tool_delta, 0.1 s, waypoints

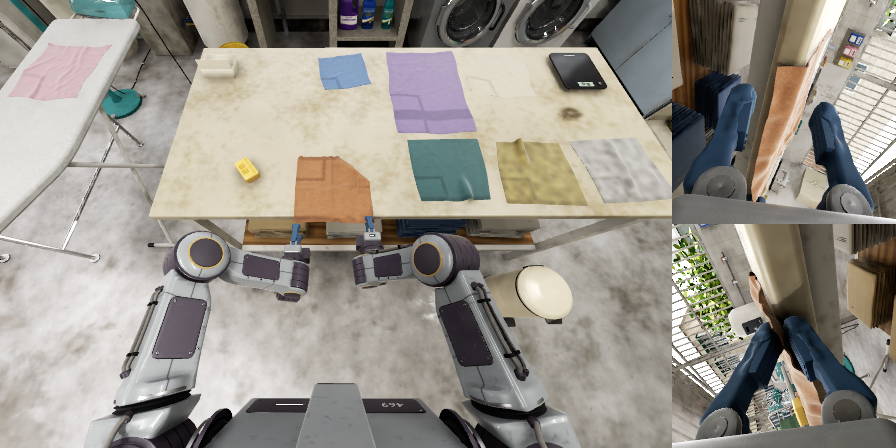R 103 658 265, -1 26 97, 0 97 -26, 1. L -120 654 222, 0 32 95, 0 -95 32, 40. Base. Head 0 69. Camera 1479, 0 93 36, 100 0 0

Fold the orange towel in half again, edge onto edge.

R500500500500500500499 L501496506494501501500 E505500
